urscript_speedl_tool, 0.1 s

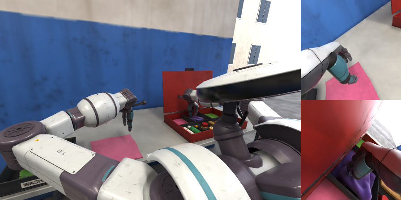R 400 503 1236, -1 100 -2, 79 3 62, 0, tips 21 40 153, 30 51 151, 6 62 155. L -136 429 864, 3 100 1, 35 0 -94, 65, tips 21 -15 154, 30 -101 155, 6 -100 155. Base. Camera 1361, 1 28 96, 100 -2 0

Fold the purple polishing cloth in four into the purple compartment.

speedl(in_tool([0.000, -0.001, -0.047, 0.00, 0.00, 0.00]), a=5) # right
rq_move(254) # right
set_thumb([0.000, 0.000, 0.000]) # right
set_index([0.000, 0.000, 0.000]) # right
set_middle([0.000, 0.000, 0.000]) # right
speedl(in_tool([0.000, 0.000, 0.000, 0.00, 0.00, 0.00]), a=5) # left
rq_move(115) # left
set_thumb([0.000, 0.000, 0.000]) # left
set_index([0.000, 0.000, 0.000]) # left
set_middle([0.000, 0.000, 0.000]) # left
set_base([0.000, 0.000, 0.00])
